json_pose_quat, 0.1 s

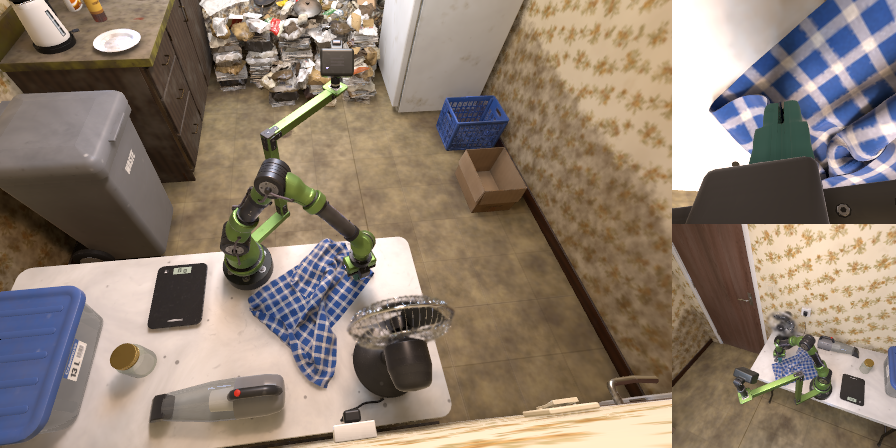R 330 193 811, 0 0 -100, -48 -88 0, 3. Camera 534 -223 1819, -32 44 -84, 78 62 3
{"arm": {"position": [0.330, 0.193, 0.811], "rotation": [0.001, -0.969, 0.248, 0.002], "gripper": 0.003}}

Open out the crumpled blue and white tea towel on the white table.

{"arm": {"position": [0.340, 0.224, 0.846], "rotation": [0.001, -0.980, 0.197, 0.002], "gripper": 0.000}}
